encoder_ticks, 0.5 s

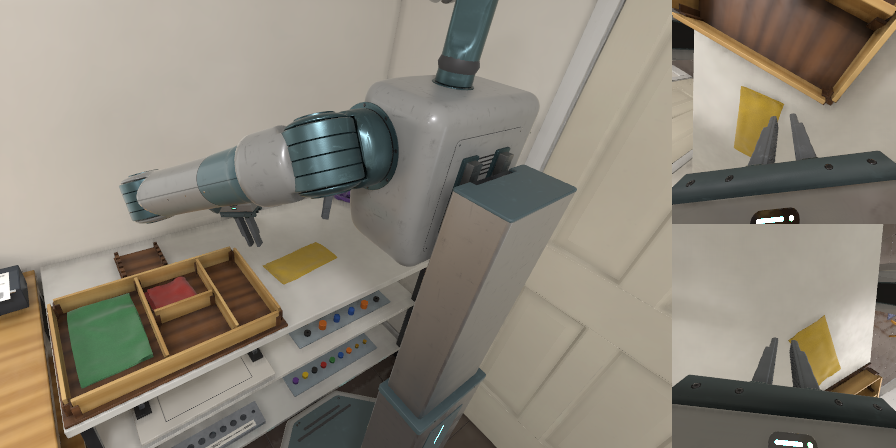R joints 54 33 -73 68 85 -81 -29, 601 -218 82, -26 27 -93, -81 46 37, 22. L joints 58 28 -85 80 84 -70 -7, 572 97 86, -20 -27 -94, 79 53 -32, 22. Torso joints 928. Base. Camera -319 550 855, 62 -56 -56, -60 -79 12
2662,2420,1222,2825,3017,1129,1714,22,2714,2367,1078,2958,3004,1251,1970,22,928,0,0,2048

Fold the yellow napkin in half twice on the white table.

2668,2424,1225,2814,3023,1119,1693,22,2711,2353,1066,2991,2954,1257,2105,28,928,0,0,2048
